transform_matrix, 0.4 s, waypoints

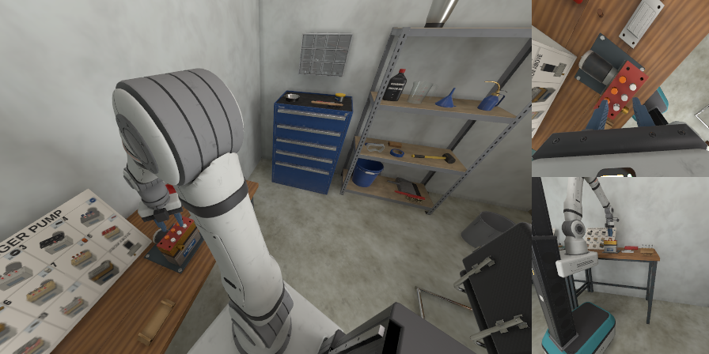R 454 9 976, 0 0 -100, -48 -88 0, 44. Base. Head -51 40. Camera -23 85 1496, 48 -59 -64, -77 -63 0
matrix: 0.876 -0.483 0.003 0.454 -0.483 -0.876 0.002 0.009 0.001 -0.003 -1.000 0.976; gripper: 0.044
base: 0.000 0.000 0.000
head: -0.886 0.701

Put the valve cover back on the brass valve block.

matrix: 0.620 -0.785 -0.004 0.518 -0.785 -0.620 0.000 -0.071 -0.002 0.003 -1.000 0.960; gripper: 0.068
